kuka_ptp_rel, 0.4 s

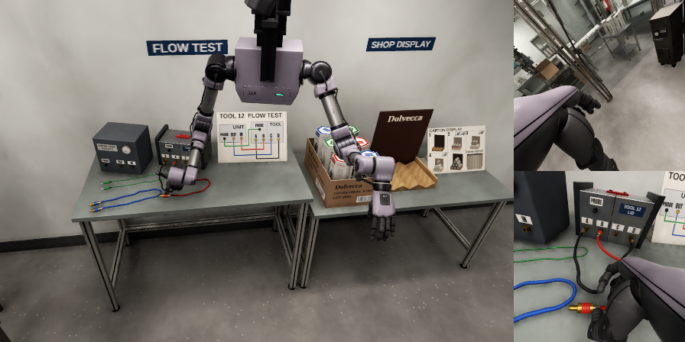R joints -15 17 86 1 -107 -162, 174 -480 44, 3 -44 -90, -98 16 -11, 13, tips 15 27 108, 23 66 110, 5 43 74, -11 40 66, -27 38 59. L joints 24 25 90 24 -78 0, 594 425 297, 0 0 -100, -100 0 0, 96, tips 15 12 123, 26 -105 124, 5 -106 125, -16 -106 122, -40 -102 103. Torso joints 687. Base. Camera 1534 36 1191, -81 -4 -59, -7 100 3

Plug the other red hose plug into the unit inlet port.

R: PTP_REL {A1 1.52, A2 -1.23, A3 -5.45, A4 -1.35, A5 3.99, A6 -0.31}
R: GRIP(13.1)
